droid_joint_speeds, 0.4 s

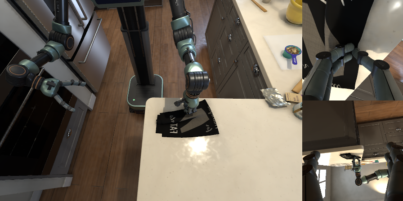R joints 27 19 81 66 -104 -164, 545 -202 1029, 1 72 -69, -100 6 5, 126, tips 0 -75 145, 12 74 147, -12 74 147. L joints 28 16 76 15 -103 22, 558 354 934, 2 -1 -100, -90 -44 -2, 0, tips 0 7 147, 12 -5 147, -12 -8 148. Torso joints 829. Camera 859 242 1586, -47 -11 -88, -6 99 -9

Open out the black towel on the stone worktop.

[0.00, 0.00, 0.00, 0.00, 0.00, 0.00, 0.00, 0.000, 0.000, 0.000, 0.000, 0.000, 0.000, 0.000, 0.000, 0.000, 0.02, 0.00, -0.03, 0.00, 0.01, -0.01, 1.00, 0.000, -0.021, -0.009, 0.000, 0.009, -0.006, 0.000, 0.015, -0.007, 0.000]
